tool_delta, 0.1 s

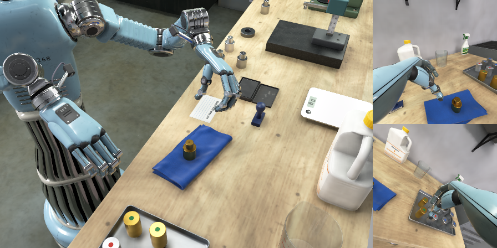R -201 610 478, 0 100 0, 79 0 -61, 30, tips 16 66 127, 25 112 127, 6 113 127, -11 113 122, -27 116 106. L 58 648 713, -37 82 -44, -73 3 68, 60, tips 16 -51 128, 25 -127 128, 7 -127 127, -11 -127 123, -27 -131 106. Camera 825, -1 72 69, 100 1 0

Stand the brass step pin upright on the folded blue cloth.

done
